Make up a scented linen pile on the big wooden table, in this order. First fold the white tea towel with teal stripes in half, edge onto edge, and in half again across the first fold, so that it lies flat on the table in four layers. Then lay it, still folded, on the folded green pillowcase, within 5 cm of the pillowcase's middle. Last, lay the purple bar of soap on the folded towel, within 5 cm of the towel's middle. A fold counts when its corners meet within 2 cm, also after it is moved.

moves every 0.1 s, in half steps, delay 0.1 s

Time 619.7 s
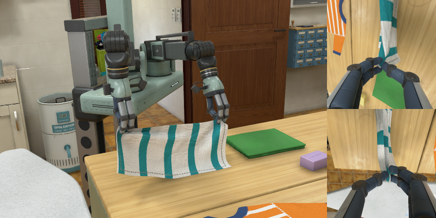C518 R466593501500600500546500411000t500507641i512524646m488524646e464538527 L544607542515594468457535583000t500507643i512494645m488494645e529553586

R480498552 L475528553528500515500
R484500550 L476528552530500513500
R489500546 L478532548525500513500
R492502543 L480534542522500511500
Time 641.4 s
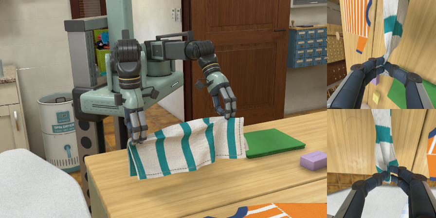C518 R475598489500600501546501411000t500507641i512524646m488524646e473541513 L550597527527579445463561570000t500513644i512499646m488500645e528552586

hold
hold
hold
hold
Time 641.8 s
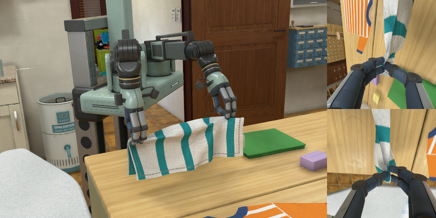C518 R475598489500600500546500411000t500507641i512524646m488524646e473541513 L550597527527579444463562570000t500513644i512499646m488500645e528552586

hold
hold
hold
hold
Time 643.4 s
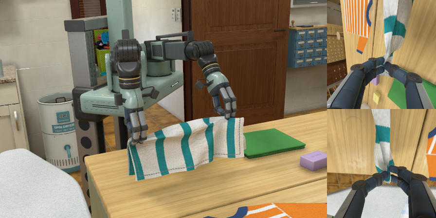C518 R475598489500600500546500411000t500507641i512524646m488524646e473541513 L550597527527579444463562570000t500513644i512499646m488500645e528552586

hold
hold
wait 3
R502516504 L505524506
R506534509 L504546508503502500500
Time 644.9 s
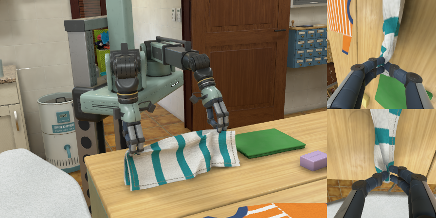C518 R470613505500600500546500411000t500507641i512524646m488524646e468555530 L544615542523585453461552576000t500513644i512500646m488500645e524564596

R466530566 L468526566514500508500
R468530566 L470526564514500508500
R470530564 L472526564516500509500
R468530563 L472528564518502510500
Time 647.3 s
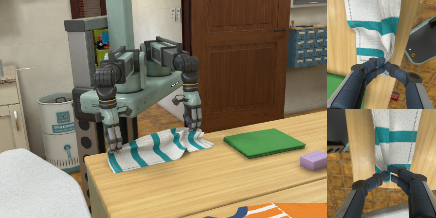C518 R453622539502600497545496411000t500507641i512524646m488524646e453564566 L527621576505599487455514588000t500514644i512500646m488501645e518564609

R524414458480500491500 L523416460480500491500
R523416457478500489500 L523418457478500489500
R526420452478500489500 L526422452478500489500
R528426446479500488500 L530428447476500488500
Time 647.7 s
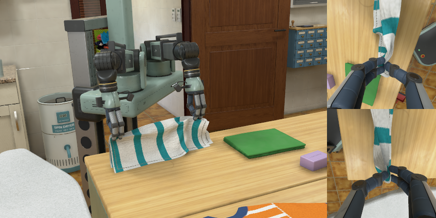C518 R456609531507599485545484412000t500507641i512524646m488524646e453553565 L530609569511596476456526586000t500514644i512500646m488501645e518553608

R534442438479500488500t500513491 L535442439476500488500
R538458429481500489500 L539458430476500488500
R541476421481500492500 L542478422478500489500
R543490418483500493500 L545490419478500489500
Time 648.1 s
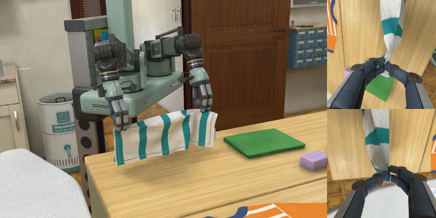C518 R463600518514596474544471415000t500507641i512524646m488524646e455548559 L536600556517591463458541581000t500514644i512500645m488501645e521549603

R544498416483500493500 L545498419479500488500
R546498417482500490500 L546500417479500488500
R543498418482500490500 L546502417478500489500
R543498418482500490500 L547502418478500489500
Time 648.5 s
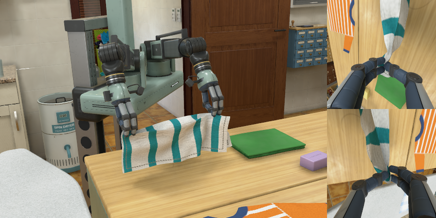C518 R471600503519592465542460418000t500507641i512524646m488524646e459549549 L544600540523584452462554575000t500514644i512500645m488501645e524552594

R543498418483500493500 L545502419476500488500
R542498422483500493500 L542502422478500489500
R530498447 L530500447
R514498476 L516500477492500497500
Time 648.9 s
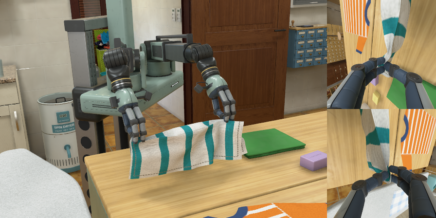C518 R478600488522587456540451423000t500507641i512524646m488524646e463551540 L552600526528576442465565568000t500514644i512500645m488501645e528556586

hold
hold
hold
hold
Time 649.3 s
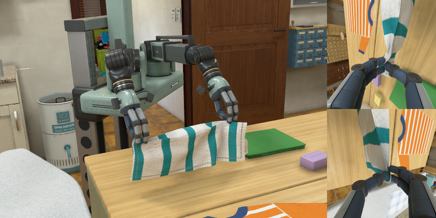C518 R478600488523587456540450423000t500507641i512524646m488524646e463551540 L552600526528576441465566567000t500514644i512500645m488501645e529556586

hold
hold
hold
hold
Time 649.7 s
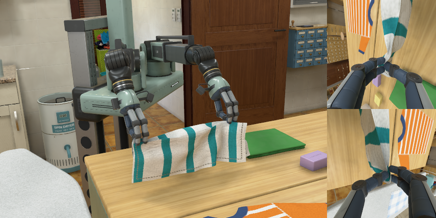C518 R478600488523587456540450423000t500507641i512524646m488524646e463551540 L552600526528576441465565567000t500514644i512500645m488501645e529556586

hold
hold
hold
hold
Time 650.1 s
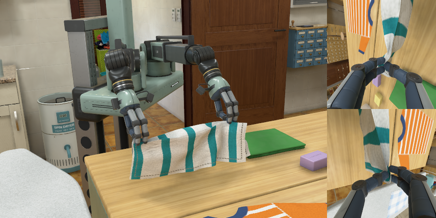C518 R478600488523587456540450423000t500507641i512524646m488524646e463551540 L552600526528576441465565567000t500514644i512500645m488501645e529556586

hold
hold
hold
hold
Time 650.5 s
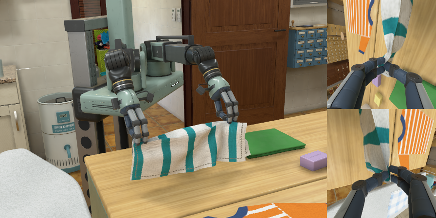C518 R478600488523587456540450423000t500507641i512524646m488524646e463551540 L552600525528576441465565567000t500514644i512500645m488501645e529556586

hold
hold
hold
hold
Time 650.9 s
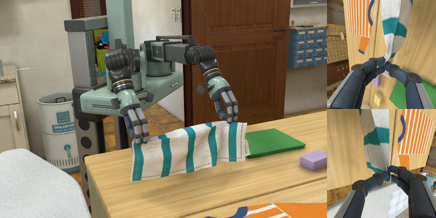C518 R478600488523587456540450423000t500507641i512524646m488524646e463551540 L552600526528576441465565567000t500514644i512500645m488501645e529556586

hold
hold
hold
hold
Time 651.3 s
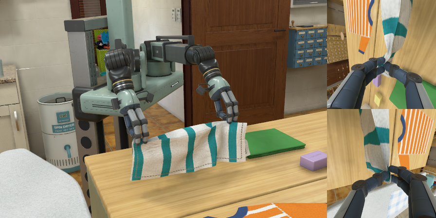C518 R478600488523587456540450423000t500507641i512524646m488524646e463551540 L552600526528576441465565567000t500514644i512500645m488501645e529556586

hold
hold
hold
hold
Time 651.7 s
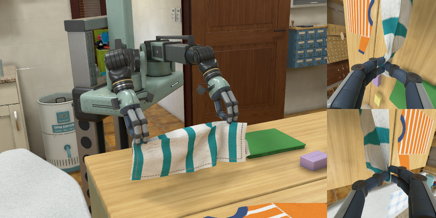C518 R478600488523587456540450423000t500507641i512524646m488524646e463551540 L552600526528576441465565567000t500514644i512500645m488501645e529556586

R496518509497502498500 L499518509
R492538519495502497500 L495540518502500501500
R484550533 L487550532504500501500
R478546546 L481546545506500502500
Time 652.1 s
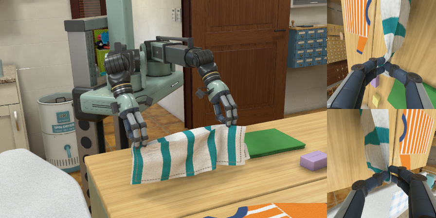C518 R476607491524586454539448424000t500507641i512524646m488524646e462557544 L550607529528577442465564568000t500514644i512500645m488501645e528561588

R471538558 L473538556507500505500
R468532563502500501500 L468532566507500505500
R467530567 L467528567507500505500
R467528567503500502500 L466528569508500503500
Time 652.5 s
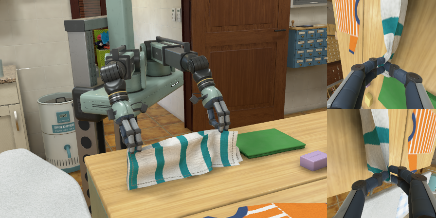C518 R471613501523586454539449424000t500507641i512524646m488524646e457562554 L545613539527579445463561570000t500514644i512500645m488501645e523565597

R467528567507500505500 L468528566508500503500
R468526563513500506500 L470528564508502503500
R470526560519500508500 L472526561507502505500
R471524558523500509500 L473526559508500506500
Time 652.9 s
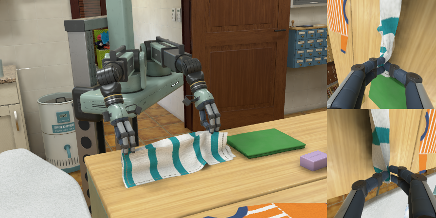C518 R466618513521589460540455421000t500507641i512524646m488524646e454565562 L539618550525582448463557573000t500514644i512500645m488501645e519568606

R471524558523500509500 L473526559509500504500
R473524556524500512500 L473526559509500504500
R473526556524500512500 L473526559509500504500
R475524553522500511500 L474524555508500506500
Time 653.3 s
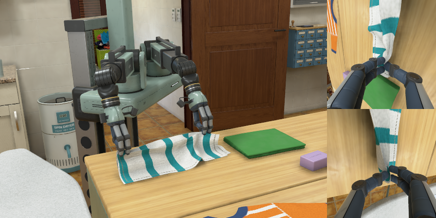C518 R460623523515595473543469415000t500507641i512524646m488524646e453566565 L534623561523585453461552576000t500514644i512500645m488501645e515571614

R482516536515500506500 L484516537
R492506519 L493506520
hold
R499498502502500501500
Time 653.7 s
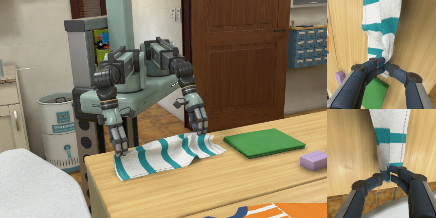C518 R458626528513597479544476413000t500507641i512524646m488524646e452567566 L532626566521587455460550577000t500514644i512500645m488501645e514572618

hold
R500496500
R500498503 L500500503
R495504511505500503500 L495506511504500501500
R488514521510500507500 L488514521509500504500
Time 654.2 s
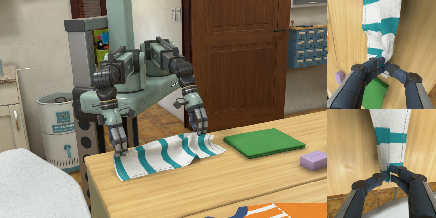C518 R458626529512597480544477413000t500507641i512524646m488524646e452567566 L531626566521587455460549577000t500514644i512500645m488501645e514572618

R482518526514500508500 L483518527513500506500
R482520529514500508500 L482520529514500508500
R482520529516500509500 L481520531514500508500
R483518527513500509500 L482520529513502506500
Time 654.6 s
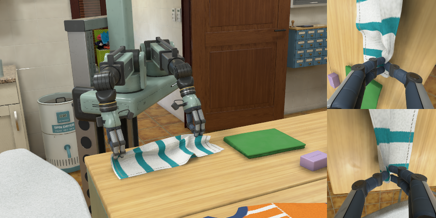C518 R454629533508599488545485412000t500507641i512524646m488524646e451569565 L528629570518591462458542580000t500514644i512500645m488501645e513573619

R489512519510500507500 L488514521
hold
L502500504502500501500
L502498501
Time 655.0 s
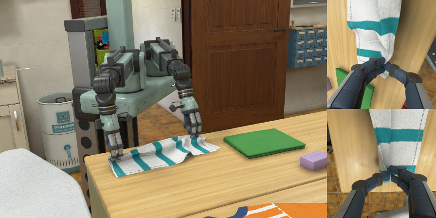C518 R452632536505600493546492411000t500507641i512524646m488524646e451571565 L526632574516593466458538583000t500514644i512500645m488501645e512574619

hold
R499498502t500513492 Li500514492m500513493
R498498503t500500498i500492498m500492498 L501498506t500490495i500503497m500502498
R498498506502500501500t500475504i500504500m500504500 L500498507502500501500t500509500i500480501m500479502
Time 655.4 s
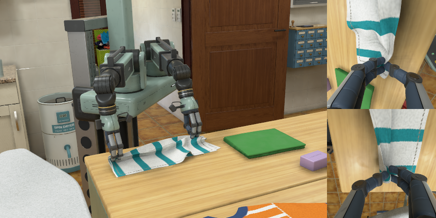C518 R452632536505600494546492411000t500506641i512524646m488524646e451571565 L526632574516593466458537583000t500514644i512500645m488501645e512574619

R497496508503500502500t500459505i500512501m500512501 L499496509503500502500t500523501i500471501m500470502
R499496509505500503500t500461503i500516501m500515501 L499496509t500527502i500464501m500464502
R499496509t500473501i500512501 L497496508503500502500t500519502i500475501m500475501
R499496509503500502500t500488499i500505500 L497498508
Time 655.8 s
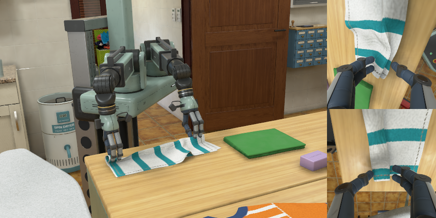C518 R452632537503600496546495411052t500466646i512536647m488535646e451570565 L526632575515593468457536583052t500536645i512468647m488468647e512574620

R499496509503500502500t500496500 L497498508503500502500t500502500i500495500m500495500
R499496509503500502500 L497498508
R499498509503500502500 L499498509503500502500
R497498508504500501500 L498496510
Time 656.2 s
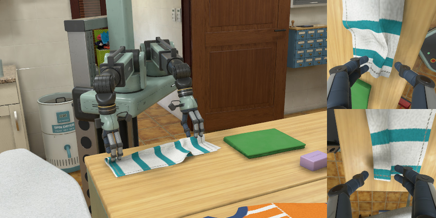C518 R451631539502600498546497411058t500462645i512537647m488537646e452570565 L525631577514594470457533584058t500538645i512463647m488463647e512573620

R497496508506500502500 L498496510
R497496508 L497496508502500501500
R499496509503500502500 L497498508503500502500
R498496510503500502500 L497498508
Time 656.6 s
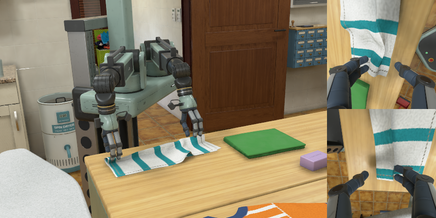C518 R450631540501600501546500411058t500462645i512537647m488537646e451570565 L524631578513595471457532584058t500538645i512463647m488463647e512573620

R495496514506500502500 L495496514506500502500
R493494517507500500500 L495494518508500503500
R491492520509500501500 L492492521509500504500
R491492520510500500500 L492492521511500505500
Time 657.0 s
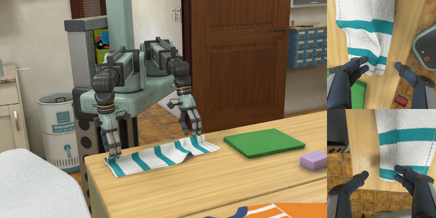C518 R449630543500600506546505411058t500462645i512537647m488537646e451570565 L523630581511596476456527586058t500538645i512463647m488463647e512571621

R491488520510500500500 L491488520511500505500
R492482519508500499500 L492482519513500506500
R492462519506500499500 L493462517511500508500
R494442515 L495442514513500509500
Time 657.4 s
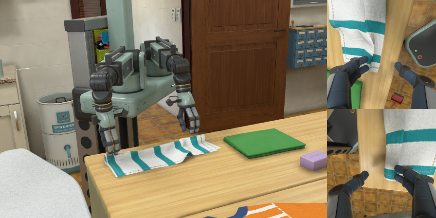C518 R447627546501599510546508411058t500462645i512537647m488537646e449567565 L521628584508598482455520587058t500538645i512463647m488463647e512568620

R495428514503500500500 L496428512514500508500
R498428510 L498428510514500508500
R500450507 L498450506
R499474504
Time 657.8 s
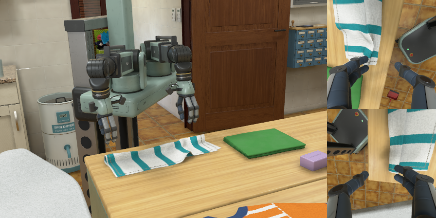C518 R446616548502599511546509412058t500462645i512537647m488537646e448558566 L520616586504599489455511588058t500538645i512463647m488463647e513558617

R500492503
L502498501
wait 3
R531504490497500500500 L516502470497500498500
R559508478494500501500 L531506439492500494500
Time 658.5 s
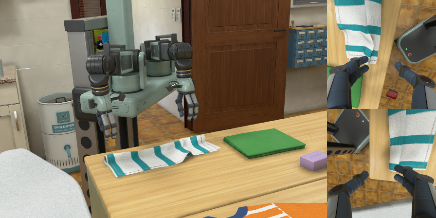C518 R447615548502599511546509412058t500462645i512537647m488537646e449558566 L520615585504599489455511588058t500538645i512463647m488463647e514557616

R582512470492500501500 L541510417489500492500
R585512469492500501500 L544510413486500492500
R584512471490500500500 L541510414486500492500
R582512470491502499500 L541510414486500492500
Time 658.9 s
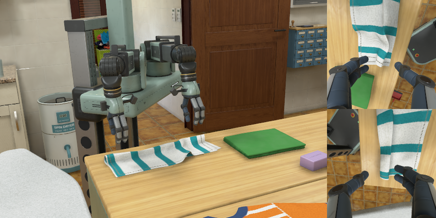C518 R460618543500600507546506411058t500462645i512537647m488537646e461560563 L527617571508598483455519588058t500538645i512463647m488463647e518559605

R582512470491502499500 L541510414489500492500
R581516471491500499500 L541512417487500494500
R570526476493500500500 L536520428487500494500
R555538480493500500500 L527532444489500495500
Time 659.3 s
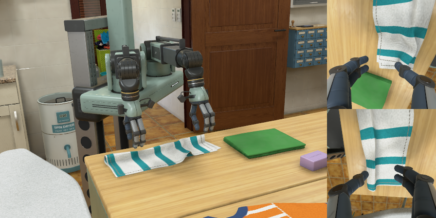C518 R474621537501600502545501411058t500462645i512537647m488537646e472562561 L534619555512596476456527586058t500538645i512463647m488463647e522562593

R532550489 L516544467
R515556496 L508548486
R504552501 L504546498
R502542501 L502536501
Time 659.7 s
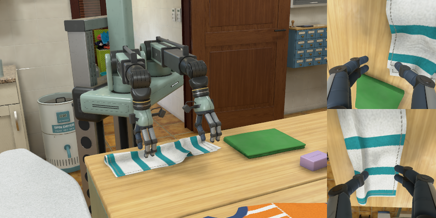C518 R480630535500600499545499411058t500462645i512537647m488537646e475570560 L537627549514595473457531585058t500538645i512463647m488463647e523570590

R502532501 L500532503
R500524503 L500526503
R500514503 L500516503
R500506503
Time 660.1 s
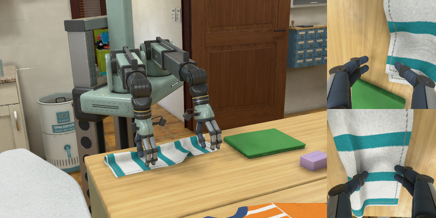C518 R480636535501600499545499411058t500462645i512537647m488537646e475574560 L537633549514595473457531585058t500538645i512463647m488463647e523574590

hold
hold
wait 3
Rm500500501 L507498505
L510498507
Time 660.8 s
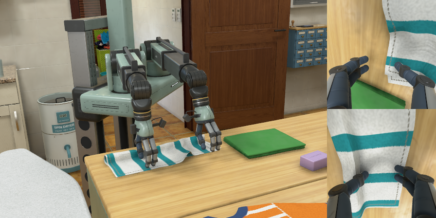C518 R480637535501600499545499411058t500462645i512537646m488537646e475574560 L537634549514595473457531585058t500538645i512463647m488463647e523575591

L515498510
L515498510
L514498512
L512498511
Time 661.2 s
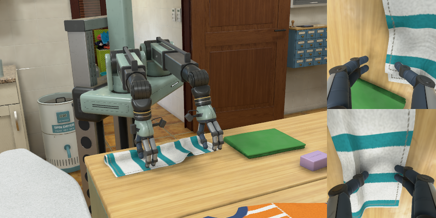C518 R480637535501600499545499411058t500462645i512537646m488537647e475574560 L539634551514595473457531585058t500538645i512463647m488463647e525575592

Ri500500501 L512498511
L515498510
Rt500499500 L514500512
L512500511
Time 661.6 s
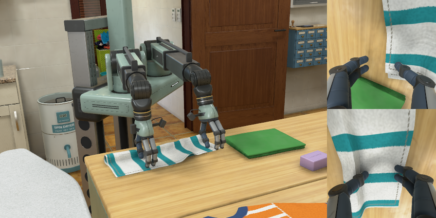C518 R480637535501600499545498411058t500462645i512537647m488537647e475574560 L542634553514595473457531585058t500538645i512463647m488463647e527575594

L509498509
Rt500501500 L505498503
Rt500501500i500501500
Rm500501500
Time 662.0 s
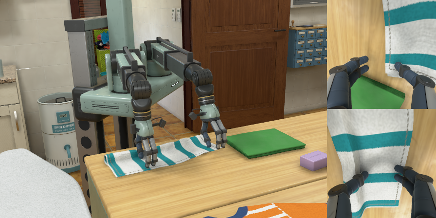C518 R480637535501600499545498411058t500462645i512537647m488537647e475574560 L542634554514595473457531585058t500538645i512463647m488463647e528575595

hold
L502496501
Rt500499500i500500499 L502486501
L502472501
Rm500500499 L498464506
L494460513498500499500
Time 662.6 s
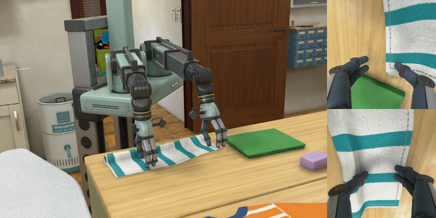C518 R480637535501600499545499411058t500462645i512537646m488537647e475574560 L542630554514595473457531585058t500538645i512463647m488463647e528572595

L484462530
L475464546497500498500
Ri500500501m500500501 L470466557497500498500
L467466560495500497500
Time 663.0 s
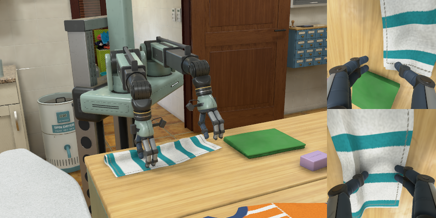C518 R480637535501600499545499411058t500462645i512537646m488537646e475574560 L539624560515594471457533584058t500538645i512463647m488463647e523566603

Rt500501500 L466468559
Rt500501500 L466468559496500499500
L467468557496500499500
L470470557494500498500
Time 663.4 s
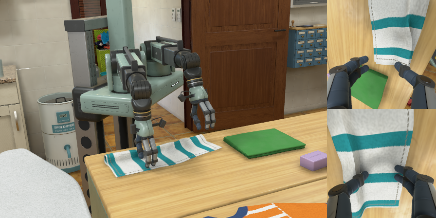C518 R480637535501600499545499411058t500462645i512537647m488537647e475574560 L533619570516593468458536583058t500538645i512463647m488463647e517562615

Rt500499500 L480480539
hold
hold
hold
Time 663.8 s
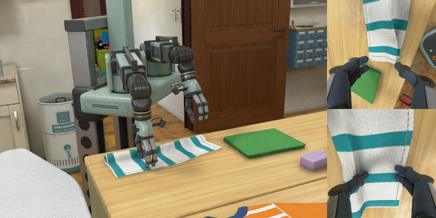C518 R480637535501600499545499411058t500462645i512537647m488537647e475574560 L530615576517593466458538582058t500538645i512463647m488463647e514561621

hold
hold
L513504470503500500500
L528508439506500502500
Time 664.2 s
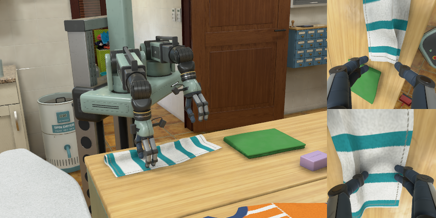C518 R480637535501600499545498411058t500462645i512537647m488537647e475574560 L530616575517593467458537583058t500538645i512463647m488463647e515561620

Rt500500501 L540512416
Rt500501500 L543514411505500503500
L542516412505500503500
L540520418507500505500
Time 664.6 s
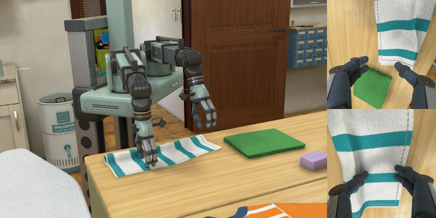C518 R480637535501600499545499411058t500462646i512537647m488537647e475574560 L538619557515595471457533584058t500538645i512463647m488463647e522562601

L531530439
Rt500499500 L520542461
L510550482
L503550495
